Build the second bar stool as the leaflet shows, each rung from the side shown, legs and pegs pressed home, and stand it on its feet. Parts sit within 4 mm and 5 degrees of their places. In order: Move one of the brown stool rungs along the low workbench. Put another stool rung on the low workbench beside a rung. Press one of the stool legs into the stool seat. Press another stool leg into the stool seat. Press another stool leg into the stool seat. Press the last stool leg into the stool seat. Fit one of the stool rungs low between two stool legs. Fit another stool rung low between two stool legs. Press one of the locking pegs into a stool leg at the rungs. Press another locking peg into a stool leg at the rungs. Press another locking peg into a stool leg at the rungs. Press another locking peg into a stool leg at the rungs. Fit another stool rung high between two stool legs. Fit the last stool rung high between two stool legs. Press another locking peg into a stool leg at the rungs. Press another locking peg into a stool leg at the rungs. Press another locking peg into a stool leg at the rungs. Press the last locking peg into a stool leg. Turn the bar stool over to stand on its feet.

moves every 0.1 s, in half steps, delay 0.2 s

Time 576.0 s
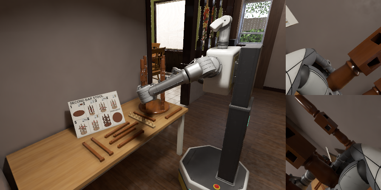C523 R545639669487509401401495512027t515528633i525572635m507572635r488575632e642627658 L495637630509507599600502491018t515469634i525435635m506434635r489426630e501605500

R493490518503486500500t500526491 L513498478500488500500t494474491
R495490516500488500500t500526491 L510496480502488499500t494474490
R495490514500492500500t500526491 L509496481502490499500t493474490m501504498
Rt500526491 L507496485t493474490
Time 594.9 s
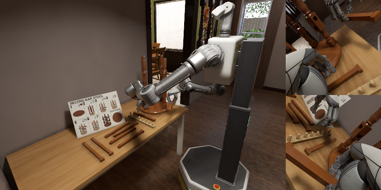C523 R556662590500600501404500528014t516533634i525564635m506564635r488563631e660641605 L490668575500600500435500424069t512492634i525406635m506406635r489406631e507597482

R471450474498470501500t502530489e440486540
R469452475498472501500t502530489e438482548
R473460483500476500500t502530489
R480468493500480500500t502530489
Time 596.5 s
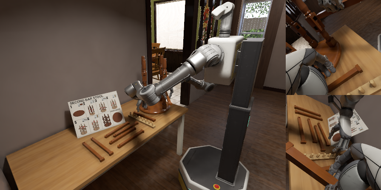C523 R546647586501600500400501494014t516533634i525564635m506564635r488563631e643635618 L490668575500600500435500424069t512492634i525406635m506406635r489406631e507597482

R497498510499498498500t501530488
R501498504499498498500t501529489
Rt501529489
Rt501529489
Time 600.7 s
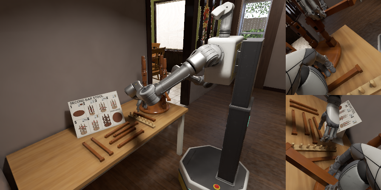C523 R545648606503600500400503492014t516533634i525563635m506564635r489563631e646631631 L490668575500600500435500424069t512492634i525406635m506406635r489406631e507597482

Rt499509498i499495498m500498499r500499500
Rt500499500i501500500m500501500r500501500
Ri501500500
Ri500501500m500501500r500501500
Rt500500499m500501500r500501500
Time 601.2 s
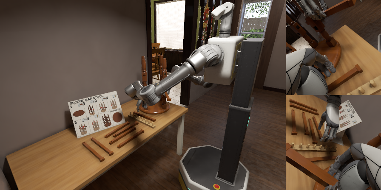C523 R545648606503600500400503492018t515530635i526564636m506565635r489565632e646631631 L490668575500600500435500424069t512492634i525406635m506406635r489406631e507597482

Rt500498500i500503500m500503500r500503500
Rt499495500i500508500m500506500r500508500
Rt499493500i500511500m500510500r500509500
Rt499492500i500512500m500511500r500512500
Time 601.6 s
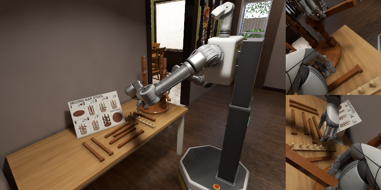C523 R545648606503600500400503492026t515527634i525570636m506569635r489570632e646631631 L490668575500600500435500424069t512492634i525406635m506406635r489406631e507597482

Rt499494500i500509500m500510500r500510500
hold
Rt500499500
hold
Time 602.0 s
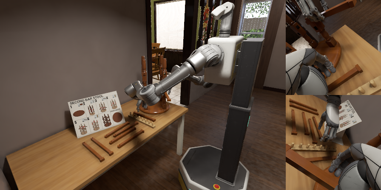C523 R545648606503600500400503492044t514521634i525581636m506581635r489582632e646631631 L490668575500600500435500424069t512492634i525406635m506406635r489406631e507597482

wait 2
R503500498
R505498486
R506498471501500502500
R505496449
R506496431503502500500
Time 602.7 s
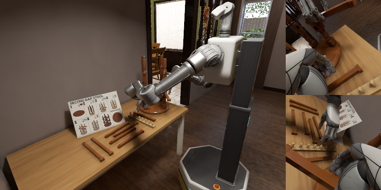C523 R545648605503600500400503492044t514521634i525581636m506581635r489582632e646632629 L490668575500600500435500424069t512492634i525406635m506406635r489406631e507597482

R508496417504502502500
R510498408504502502500
R509500404504502502500e475510459
R506502404e466500481
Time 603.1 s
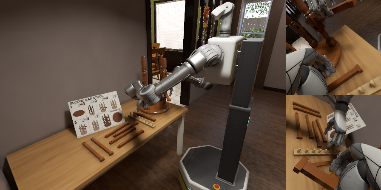C523 R547647587501600503400501494044t514521634i525581636m506581635r489582632e643635619 L490668575500600500435500424069t512492634i525406635m506406635r489406631e507597482

R508500407501502502500e459490498
R513498413501502502500e463496487
R525500437501500502500e489504481
R537504463501500502500
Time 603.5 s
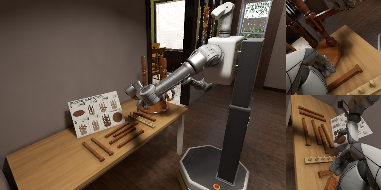C523 R547647570500600505400500496044t514521634i525581636m506581635r489582632e636635615 L490668575500600500435500424069t512492634i525406635m506406635r489406631e507597482

R542506486
R538506497
R521502502
R508500501
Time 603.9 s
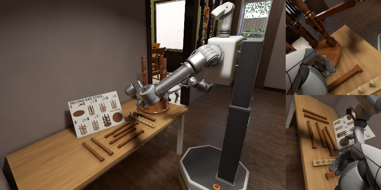C523 R554648563499600506400499496044t514521634i525581636m506581635r489582632e640637613 L490668575500600500435500424069t512492634i525406635m506406635r489406631e507597482

hold
hold
R500514503
R496526508
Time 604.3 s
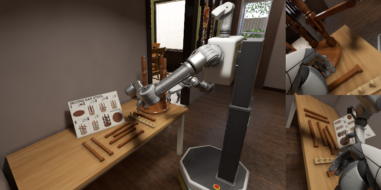C523 R556649563499600505400500496044t514521634i525581636m506581635r489582632e641637613 L490668575500600500435500424069t512492634i525406635m506406635r489406631e507597482

R496524515504498499500
R498510521507498500500
R500502527511500502500
R502500533516502501500
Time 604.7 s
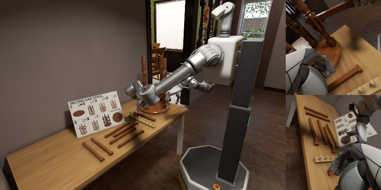C523 R555653566500600507400500495044t514521634i525581636m506581635r489582632e642636615 L490668575500600500435500424069t512492634i525406635m506406635r489406631e507597482

R503498538518500501500
R502498540520500500500r499499499
R499498543521500502500
R499498543521502502500e486486528
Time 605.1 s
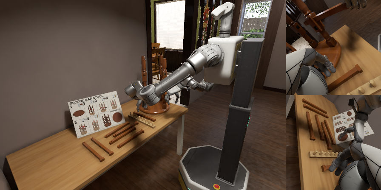C523 R555653573499598518400500495044t514521634i525581636m506581635r490583632e641635619 L490668575500600500435500424069t512492634i525406635m506406635r489406631e507597482

R501498542521502502500e487486527
R500498537520502500500r499498500
R501498532516500501500
R500496527513500501500
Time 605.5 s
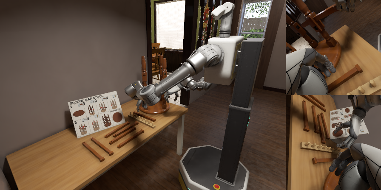C523 R554653582499594534400500495044t514521634i525581636m506581635r489582631e639633624 L490668575500600500435500424069t512492634i525406635m506406635r489406631e507597482

R499496523510500500500
R499496516508502501500
R502490509
R501484504r498500501
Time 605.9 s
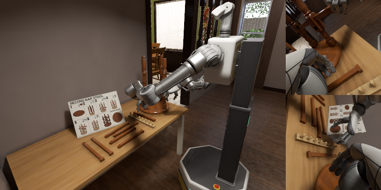C523 R554652587498591542400501494044t514521634i525581636m506581635r490580631e639631626 L490668575500600500435500424069t512492634i525406635m506406635r489406631e507597482

R500478503r497501501
R502480499r500501500
R503484500500500500500
hold
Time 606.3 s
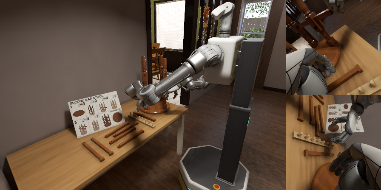C523 R553649587498591542400500495044t514521634i525581636m506581635r488581632e637631626 L490668575500600500435500424069t512492634i525406635m506406635r489406631e507597482

hold
hold
hold
R504498502
R506498505
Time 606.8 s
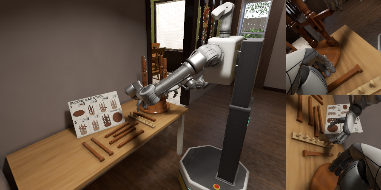C523 R553648587498591542400500495044t514521634i525581636m506581635r488581631e637631626 L490668575500600500435500424069t512492634i525406635m506406635r489406631e507597482

R507498510
R504498512
R502498513
R501498512
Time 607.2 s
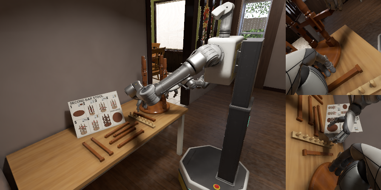C523 R554648589498591542400500495044t514521634i525581636m506581635r488581631e638631627 L490668575500600500435500424069t512492634i525406635m506406635r489406631e507597482

R504498512
R504498512
R502500513
R502500513
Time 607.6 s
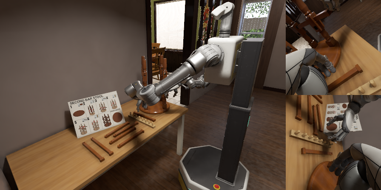C523 R554648592498591542400500495044t514521634i525581636m506581635r488581631e639630629 L490668575500600500435500424069t512492634i525406635m506406635r489406631e507597482

R502500513
R501500512
R501500512
R502500513
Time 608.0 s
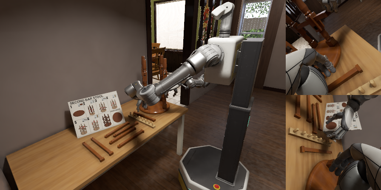C523 R554648594498591542400500495044t514521634i525581636m506581635r488581631e640630631 L490668575500600500435500424069t512492634i525406635m506406635r489406631e507597482

R502500513
R501500512
R503498510
R503498510
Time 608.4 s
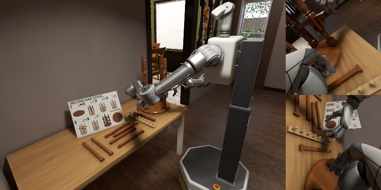C523 R554649597498591542400500495044t514521634i525581636m506581635r489581631e641629632 L490668575500600500435500424069t512492634i525406635m506406635r489406631e507597482

R501498512e501492514
R501500512
R501500512
R504498512
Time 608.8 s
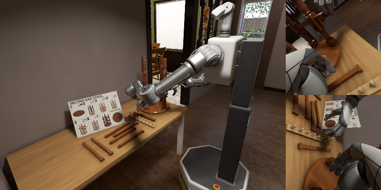C523 R554649599498591542400500495044t514521634i525581636m506581635r489581631e642628635 L490668575500600500435500424069t512492634i525406635m506406635r489406631e507597482

R504498512
R502498513
R501498512
R501498512
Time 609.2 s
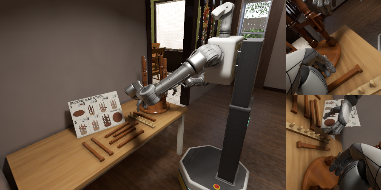C523 R554649602498591542400500495044t514521634i525581636m506581635r489581631e643627636 L490668575500600500435500424069t512492634i525406635m506406635r489406631e507597482

R501498512
R502498513
R501498512
R501498512
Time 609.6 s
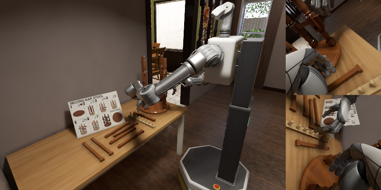C523 R554648604498591542400500495044t514521634i525581636m506581635r489581631e644626638 L490668575500600500435500424069t512492634i525406635m506406635r489406631e507597482

R499498513
R499498513
R501500512
R501498512
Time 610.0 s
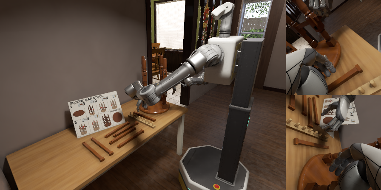C523 R553648607498591542400500495044t514521634i525581636m506581635r489581631e645626639 L490668575500600500435500424069t512492634i525406635m506406635r489406631e507597482

R501498512
R501498512
R501498512
R501498512
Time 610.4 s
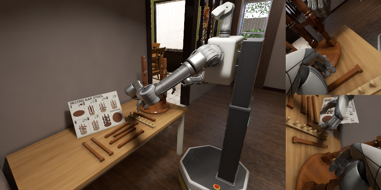C523 R553648609498591542400500495044t514521634i525581636m506581635r489581631e646625641 L490668575500600500435500424069t512492634i525406635m506406635r489406631e507597482

R501498512
R502498509
R503496508
R502496506
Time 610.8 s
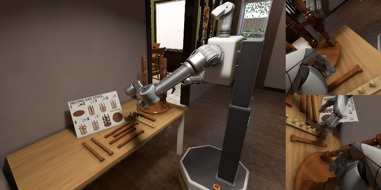C523 R553648611498591542400500495044t514521634i525581636m506581635r489581631e647624642 L490668575500600500435500424069t512492634i525406635m506406635r489406631e507597482

R502500499
R502500499
Rr499501501
hold
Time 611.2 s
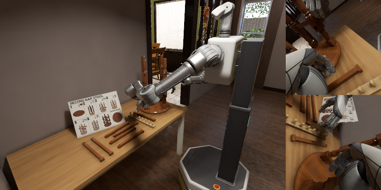C523 R553648611498591542400500495044t514521634i525581636m506581635r489581631e647624642 L490668575500600500435500424069t512492634i525406635m506406635r489406631e507597482

hold
Rr499501500
R502500499 Lt500498500i500502500m500502500r500502500
R504498485500504503500 L502500503t501494500i500506500m500505500r500505500
R508498467496506505500 L503502508t501491500i500509500m500508500r500508500
R512498442493510508500 L505506514t502489500i500511500m500510500r500510500
R517502433493514510500 L505510516t502489500i500511500m500511500r500511500
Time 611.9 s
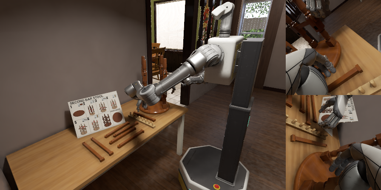C523 R553648609498591542400499497044t514521634i525581636m506581635r488582631e646626639 L490668575500600500435500424063t512489634i525410635m506410635r489409631e507597483

R537510463492520516500r501500500 L504512519t500497500i500502500m500501500r500506500
R559518506489526518500e584516485 L504514522t501488498i500506499m500503499r500505500
R574524543485528521500e615500507 L505512524t500501500i500502500m500502500r500501500
R580528561485526521500e631488515 L508512524t500499500i500503500m500504500r500502500
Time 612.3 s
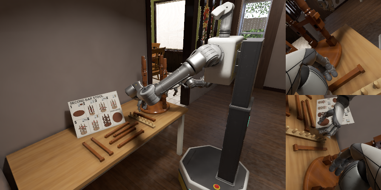C523 R558649599494593537401490509044t514521634i525581636m506581635r489582631e654632631 L491671579500600500435500424044t514479634i525420635m506418635r489420631e508599487

R581528569487526519500e636476516 L507512522t499504501i500499501m500500501
R581526572489526518500e633466516 L507512522t501490499i500505500m500501500
R580518578490522517500e624454520 L504512522t500500501i500501500m500501500
R578512582492518516500e615444525 L504512522t500499500i500502500
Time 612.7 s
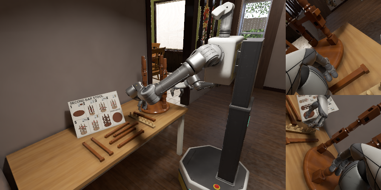C523 R576656613486595528408477532044t514521634i525581636m506581635r489582631e682627633 L492674584500600500435500424038t514476634i525423636m506421635r489422631e509600492

R573506585494516512500e603434528 L505512524t499504501i500498500m500502500
R567502587496512508500e589428529 L505512524m500501500
R560500588498510507500e577424533 L505514524
R557498587498508507500e568424532 L505514524
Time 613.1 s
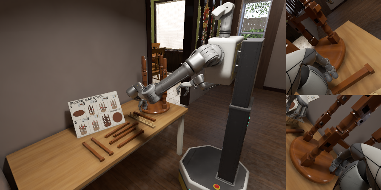C523 R589657628481595525414472542044t514521634i525581636m506581635r489582631e704614639 L492677589500600500435500424036t514475634i525424635m506423635r489422631e510602498

R558494589498508507500e563420528 L505514524
R561492589496506505500 L505514521
R561492589498506504500 L505512521
R560492588498508504500 L504514519
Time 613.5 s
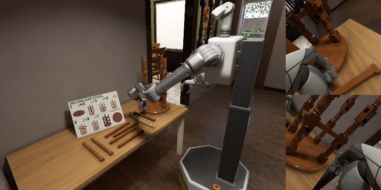C523 R602657649478595523418469548044t514521634i525581636m506581635r489582631e718597645 L493681594500600500435500424037t514476634i525423635m506423635r489422631e511603504

R556490583498508507500e541436505 L503516520
R553490582498508507500 L503518518
R552492584499508506500 L501522512
R552490584498508504500 L500524503
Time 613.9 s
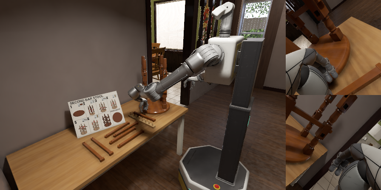C523 R613655665476595522421468552044t514521634i525581636m506581635r489582631e727583646 L494684599500600500435500424037t514476634i525423635m506423635r489422631e513604511

R547492574498506504500 L499522498
R542494564500506503500e518484487 L498516497
R530496547500504503500e510494490 L499512498
R519496533500504503500e505498494 L502508499
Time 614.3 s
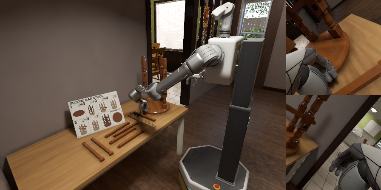C523 R623654682474594521424467556044t514521634i525581636m506581635r489582631e733577643 L494689600500600500435500424037t514476634i525423635m506423635r489422631e515605514

R511498514 L502504499
hold
hold
hold
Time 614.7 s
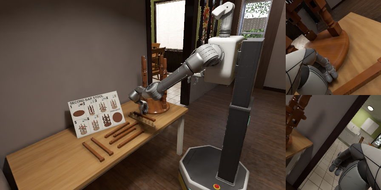C523 R627654688473594521426466558044t514521634i525581636m506581635r489582631e734576642 L494691600500600500435500424037t514476634i525423635m506423635r489422631e516605516

hold
hold
R499496496 L500498497
R498496494
hold
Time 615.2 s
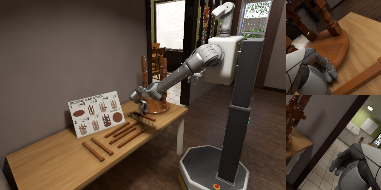C523 R626654688473594521426466558044t514521634i525581636m506581635r489582631e734576642 L494691600500600500435500424037t514476634i525423635m506423635r489422631e516605516

L500498497
hold
L500500497
L503512498503500500500
L504528499
L504534499
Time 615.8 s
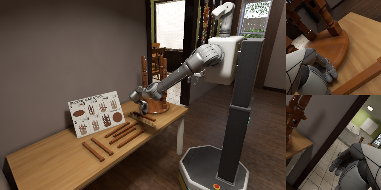C523 R626653687473594521426466558044t514521634i525581636m506581635r489582631e734576642 L494692600500600501435500424037t514476634i525423635m506423635r489422631e516606516

L502528499
L500520500
L499512498
hold
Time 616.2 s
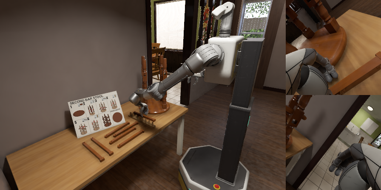C523 R626654687473594521426466558044t514521634i525581636m506581635r489582631e734576642 L494698600500600501435501424037t514476634i525423635m506423635r489422631e520607521

L500500497
hold
hold
Lt500498500i500501500m500501500r500502500
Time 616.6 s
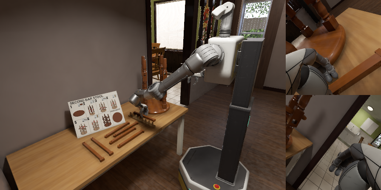C523 R626653687473594521426466558044t514521634i525581636m506581635r489582631e734576642 L494699600500600501435501424036t514476634i525423635m506423635r489422631e520607522

Lt501494500i500505500m500504500r500505500
Lr500505500
Lt501495500i500505500m500504500r500505500
Lt501495500i500505500m500505500r500505500
Li500505500r500505500
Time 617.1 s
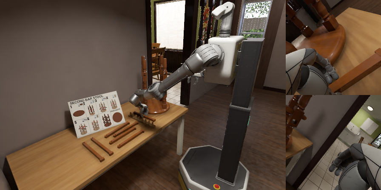C523 R626653687473594521426466558044t514521634i525581636m506581635r489582631e734576642 L494699600500600501435501424026t515470634i525428635m506427635r489427631e520607522

Lt501496500i500505500m500505500r500505500
Lt501495500i500505500m500505500r500505500
Lt500500499i500501500r500505500
Lm500505500r500501500
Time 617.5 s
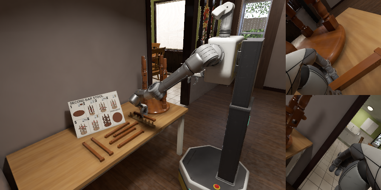C523 R626653687473594521426466558044t514521634i525581636m506581635r489582631e734576642 L494699600500600501435501424018t516467635i525433636m506432635r489433632e520607522

Lt501488497i499506498m500502499r500502499
Lt503476493i499512496m500503498r500503499
Lt504467488i498517494m500506497r500505498
Lt503470488m500507497
